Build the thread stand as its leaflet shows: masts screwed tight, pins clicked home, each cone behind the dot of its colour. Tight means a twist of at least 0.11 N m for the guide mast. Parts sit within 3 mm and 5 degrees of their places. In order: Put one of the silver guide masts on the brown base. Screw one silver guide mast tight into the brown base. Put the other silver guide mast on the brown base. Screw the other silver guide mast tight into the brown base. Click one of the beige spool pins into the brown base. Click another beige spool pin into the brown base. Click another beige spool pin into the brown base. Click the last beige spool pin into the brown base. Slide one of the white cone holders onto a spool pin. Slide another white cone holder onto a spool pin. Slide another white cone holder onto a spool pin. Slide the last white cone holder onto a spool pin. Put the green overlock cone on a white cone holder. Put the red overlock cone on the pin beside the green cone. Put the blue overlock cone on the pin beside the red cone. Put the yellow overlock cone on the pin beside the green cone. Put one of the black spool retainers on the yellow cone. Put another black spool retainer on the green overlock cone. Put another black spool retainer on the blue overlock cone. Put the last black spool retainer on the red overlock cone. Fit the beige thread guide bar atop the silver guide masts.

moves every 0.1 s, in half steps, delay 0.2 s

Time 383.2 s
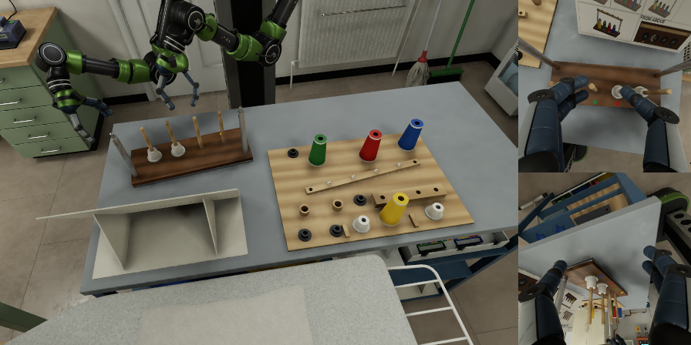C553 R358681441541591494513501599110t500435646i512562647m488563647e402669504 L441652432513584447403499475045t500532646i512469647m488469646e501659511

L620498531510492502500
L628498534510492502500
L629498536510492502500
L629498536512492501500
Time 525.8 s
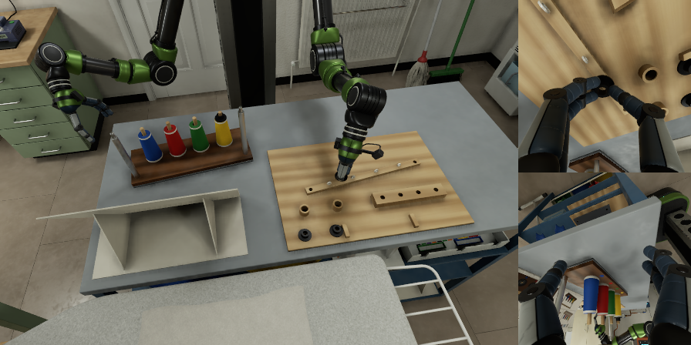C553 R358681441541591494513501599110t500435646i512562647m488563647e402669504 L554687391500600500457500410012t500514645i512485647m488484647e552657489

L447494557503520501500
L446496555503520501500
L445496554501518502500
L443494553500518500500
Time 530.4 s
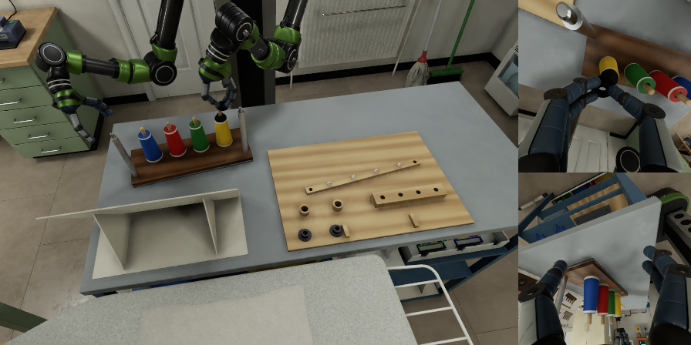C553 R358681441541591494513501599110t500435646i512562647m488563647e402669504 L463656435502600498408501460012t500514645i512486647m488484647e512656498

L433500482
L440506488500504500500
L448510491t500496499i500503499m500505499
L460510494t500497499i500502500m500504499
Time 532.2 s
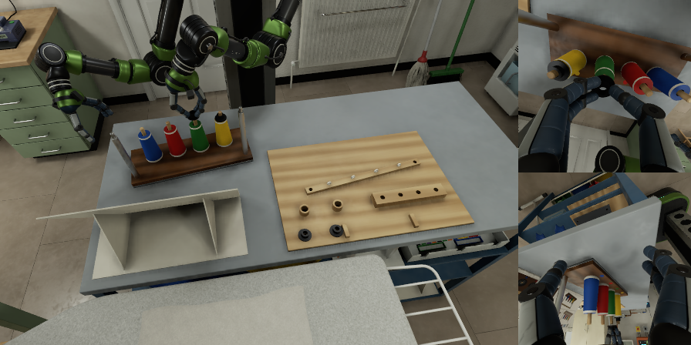C553 R358681441541591494513501599110t500435646i512562647m488563647e402669504 L443659429501600499407501465012t500515645i512486647m488485647e503649495

L503506503
L502506504
L501504502
hold
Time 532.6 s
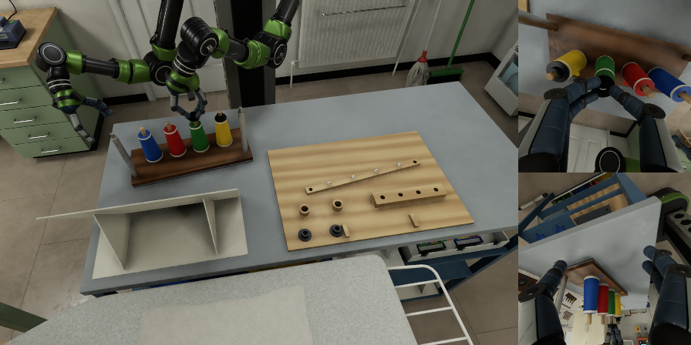C553 R358681441541591494513501599110t500435646i512562647m488563647e402669504 L444660429501600499407501465012t500515645i512486647m488485647e504650495

hold
hold
L502500504
L502502504
L502506504
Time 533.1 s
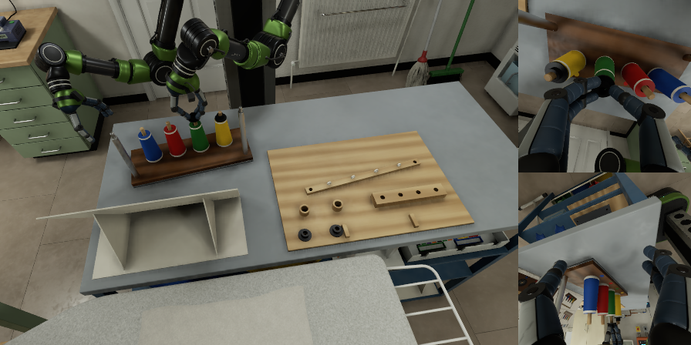C553 R358681441541591494513501599110t500435646i512562647m488563647e402669504 L443661429501600499407501465012t500515645i512486647m488485647e504650495

L502508504
L501510502
L501512502
L501514502
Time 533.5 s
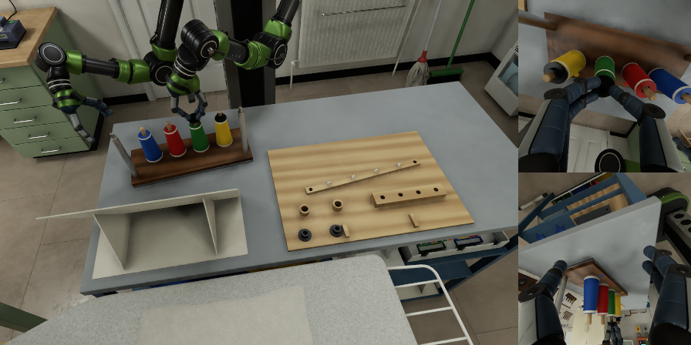C553 R358681441541591494513501599110t500435646i512562647m488563647e402669504 L443662429501600499407501465012t500515645i512486647m488485647e504650496

L501516502
L501516502
L501514502
L501512502
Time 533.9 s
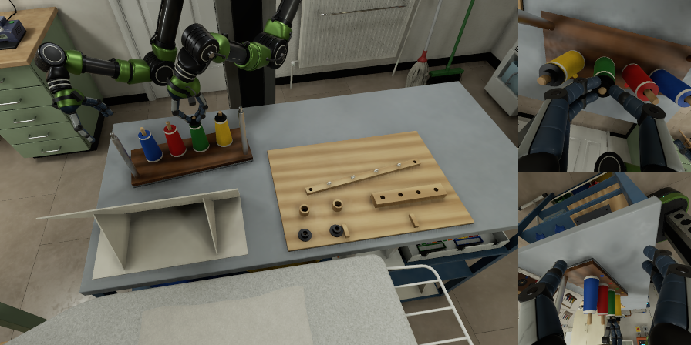C553 R358681441541591494513501599110t500435646i512562647m488563647e402669504 L443665429501600499407501464012t500515645i512486647m488485647e505651497

L502508504
L502506504
hold
Lt500496499i500503499
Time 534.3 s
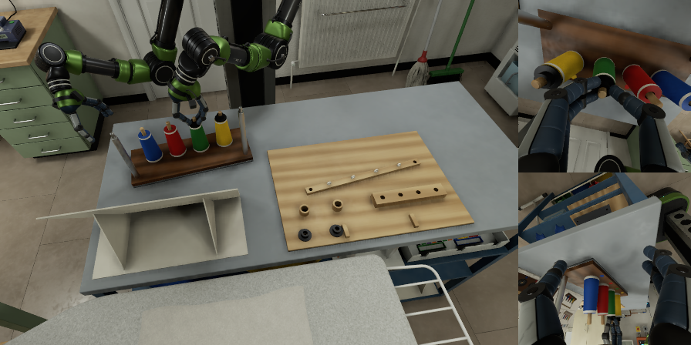C553 R358681441541591494513501599110t500435646i512562647m488563647e402669504 L443667429501600499407501464012t500515646i512486647m488485647e505652497

hold
Lt500495498m500505498
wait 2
L503502503
Lt500496499m500503499
Lt500499500i500501500m500501500
Lt500501500i500499500m500499500
Lt500502500i500497500m500498500
Lt500503500i500496500m500496500
Lt500504499i500495500m500495500
Lt500506500i500492501m500492501
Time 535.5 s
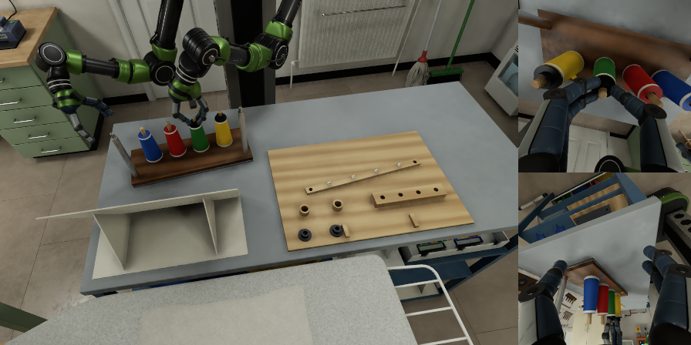C553 R358681441541591494513501599110t500435646i512562647m488563647e402669504 L443667429501600499407501465015t500517646i512485646m488484646e505652497

Li500491501m500491501
Li500492501m500492501
Li500493501m500493501
hold
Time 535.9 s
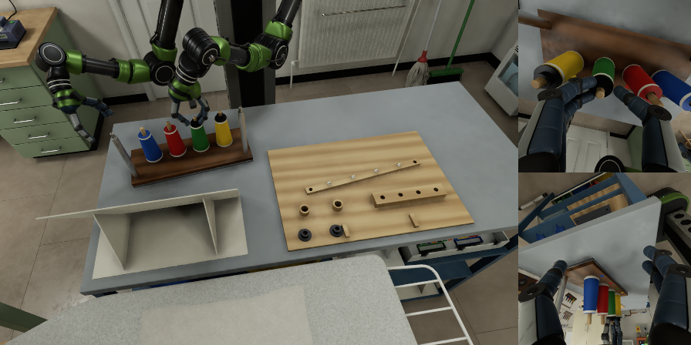C553 R358681441541591494513501599110t500435646i512562647m488563647e402669504 L443667429501600499407501465028t500523645i512478646m488476646e505652497

hold
hold
L503500503t500503500i500495500m500495501
L502494504t500504500i500494500m500494501
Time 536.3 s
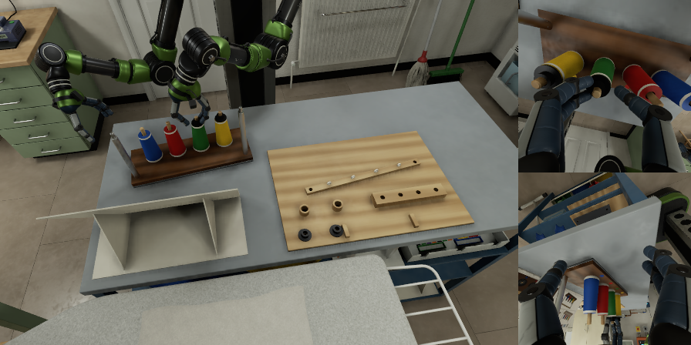C553 R358681441541591494513501599110t500435646i512562647m488563647e402669504 L443667429501600499407501465030t500523645i512476646m488475646e505652497

L502480504t500504500i500494500m500494501
L501466502t500502500i500500501
L503458503i500503500m500503500
L508458503t500499500i500504500m500505500
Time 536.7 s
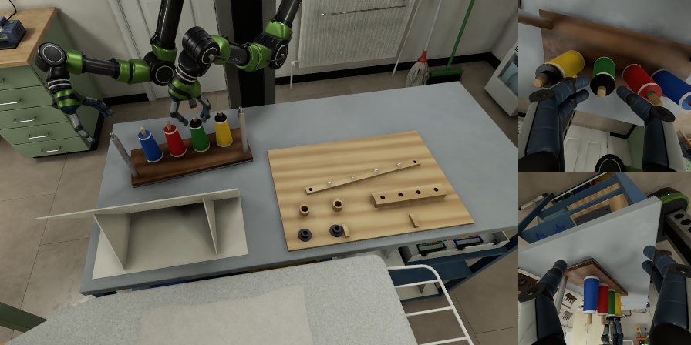C553 R358681441541591494513501599110t500435646i512562647m488563647e402669504 L443665429501600499407501464040t500527646i512470647m488469647e505651496

L520460506t500497499i500502499m500503499
L533462509498498501500t500494499i500503499m500504499
L555470514497496499500t500499500i500501500
L575482521497494499500t500497499i500503499m500504499
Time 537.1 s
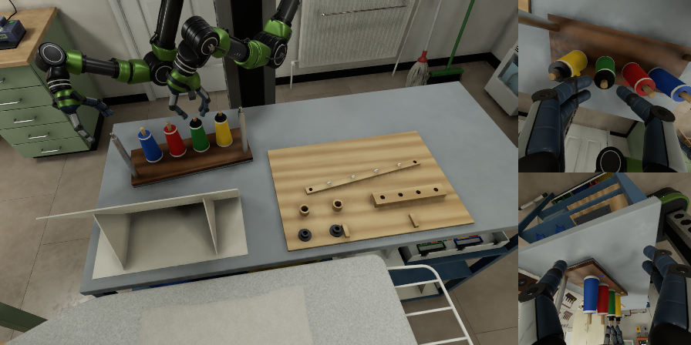C553 R358681441541591494513501599110t500435646i512562647m488563647e402669504 L447657430501600498407500464032t500523645i512475646m488474646e504650495

L593490526497492499500t500503500i500501500m500501500
L601494529497490499500t500502501
L604496530497490499500i500500501
L603498532499490498500i500499500
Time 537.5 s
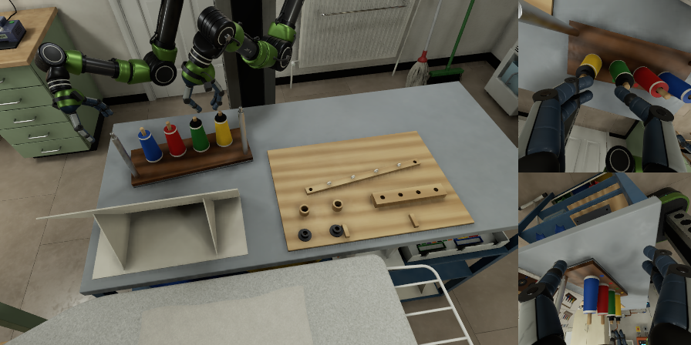C553 R358681441541591494513501599110t500435646i512562647m488563647e402669504 L461656434501600496408500460032t500525645i512476646m488475646e511656498

L603506532499490498500i500500501m500501500
L604514530498490496500
L606522526498490496500i500501500
L608524519498490496500
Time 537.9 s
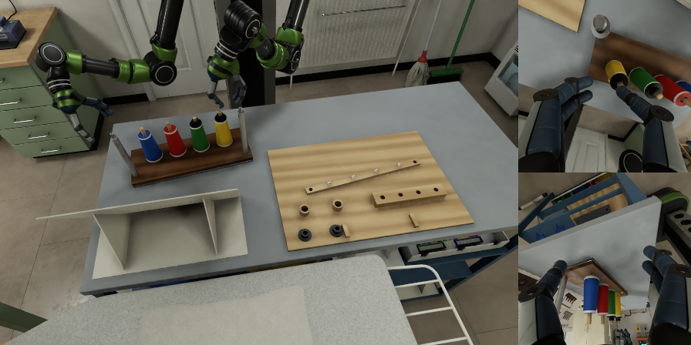C553 R358681441541591494513501599110t500435646i512562647m488563647e402669504 L476656438502600495411500455033t500525646i512475647m488476646e519662502

L605524505499490498500
L601524489500490500500
L598524475503490501500
L596526465503490501500
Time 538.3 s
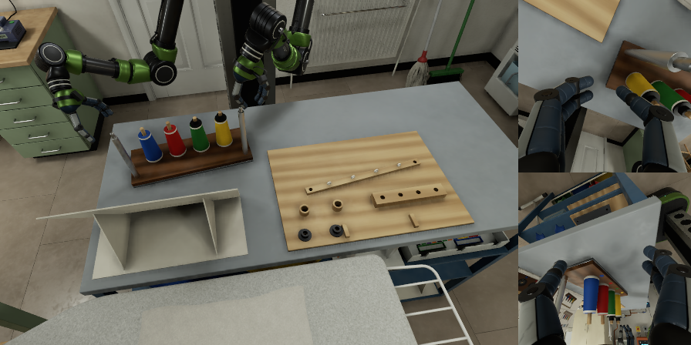C553 R358681441541591494513501599110t500435646i512562647m488563647e402669504 L493661439503600495413500450032t500525646i512476646m488476646e528667507

L595524459503492501500
L596522454503492501500
L594522451503492501500
L592520447503492501500
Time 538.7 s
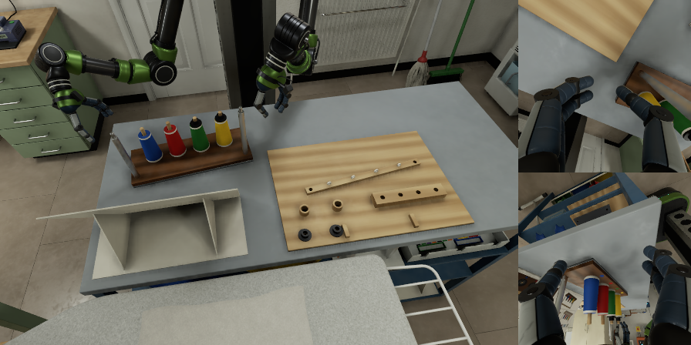C553 R358681441541591494513501599110t500435646i512562647m488563647e402669504 L509665433502600497416500446032t500525646i512476646m488476646e536668506

L585520441503492501500
L577516438503494503500
L565510440
L557506446501496502500
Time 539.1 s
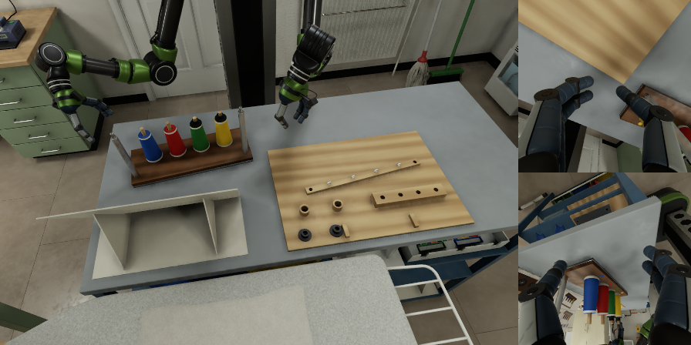C553 R358681441541591494513501599110t500435646i512562647m488563647e402669504 L525669422501600500419501442032t500525646i512476646m488476646e542666502

L545504455501496502500
L537504466
L523500478
hold
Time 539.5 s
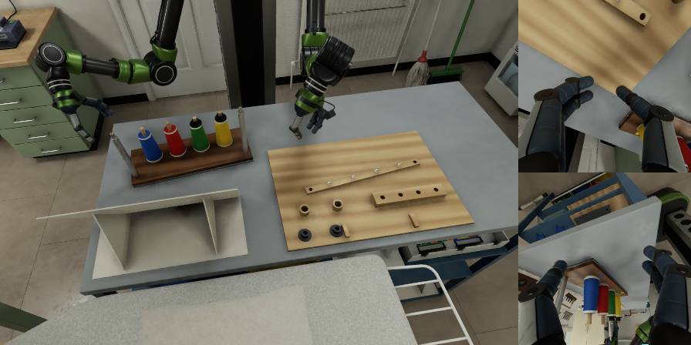C553 R358681441541591494513501599110t500435646i512562647m488563647e402669504 L532670415500600501420500440032t500525646i512476646m488476646e545662496

hold
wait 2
R503498501 L503500503
R504498498 L503500503500498500500 B500500499
R505498496 L506500504 B500501497
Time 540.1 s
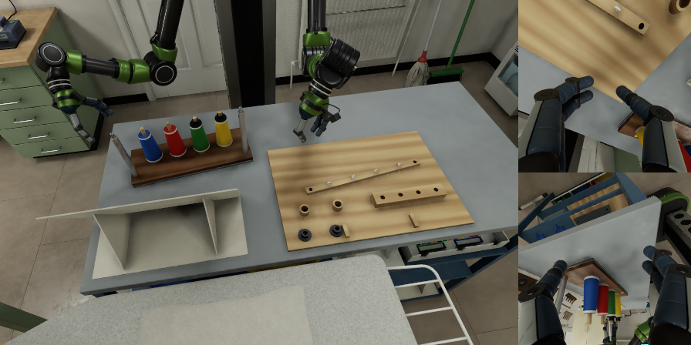C553 R358681441541591494513501599110t500435646i512562647m488563647e402669504 L533670413500600500420500440032t500525646i512476646m488476646e546662496

R507498490500498500500 L508498503 B499502495
R509498487 L513498505500498500500 B499502494
R512498483500496500500 L516498506500496500500 B499502493
R512498479500496500500 L518498505 B499503491
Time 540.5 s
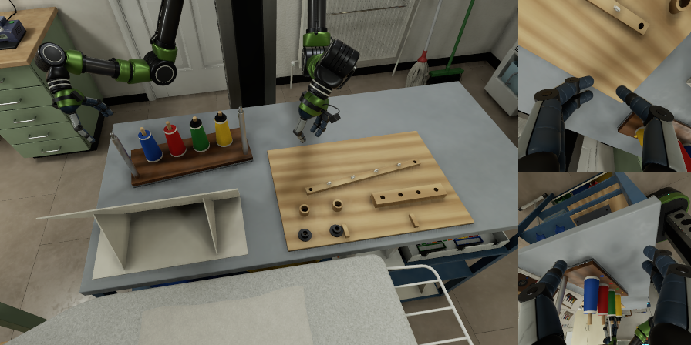C553 R358681441541591494513500599110t500435646i512562647m488563647e402669504 L533670413500600500420500440032t500525646i512476646m488476646e546662495

R514498474500494500500 L518500505500494500500 B498504489
R515498471 L522500505500494500500 B498504488
R518498468500494500500 L525500506500494500500 B498504487
R521498464500494500500 L527498507500494500500 B498504486
